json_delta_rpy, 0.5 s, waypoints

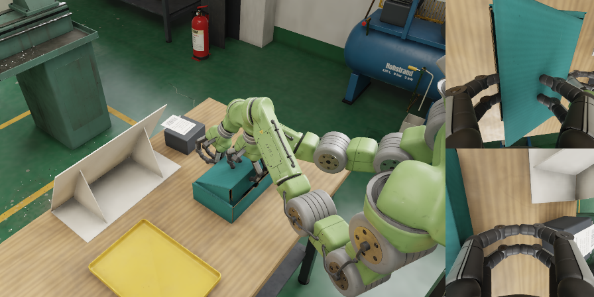R 747 -48 54, 45 19 -87, 89 -7 45, 0, tips 18 -5 131, 18 6 131, -18 6 131, -18 -6 131. L 554 -27 120, 12 -1 -99, 99 -2 12, 58, tips 18 38 139, 18 -36 138, -18 -36 138, -18 38 138. Base. Camera 67 713 1018, 46 -58 -67, -78 -62 0

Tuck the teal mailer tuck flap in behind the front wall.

{"right": {"position": {"x": -2.7, "y": 0.5, "z": -1.4}, "rotation": {"roll": -0.1, "pitch": -0.3, "yaw": 0.3}, "thumb": {"thumb_x": 0.0, "thumb_y": 4.7, "thumb_z": -3.8}, "index": {"index_x": 0.0, "index_y": -11.8, "index_z": -7.1}, "middle": {"middle_x": 0.0, "middle_y": -11.9, "middle_z": -7.0}, "ring": {"ring_x": 0.0, "ring_y": 11.9, "ring_z": -7.0}}, "left": {"position": {"x": -8.7, "y": 0.2, "z": -18.4}, "rotation": {"roll": -0.3, "pitch": -6.5, "yaw": 0.0}, "thumb": {"thumb_x": 0.0, "thumb_y": -0.8, "thumb_z": 0.1}, "index": {"index_x": 0.0, "index_y": -0.3, "index_z": 1.0}, "middle": {"middle_x": 0.0, "middle_y": 0.4, "middle_z": 0.5}, "ring": {"ring_x": 0.0, "ring_y": -0.4, "ring_z": 0.1}}, "base": {"forward": 0.1, "left": 0.2, "turn_left": 0.0}}
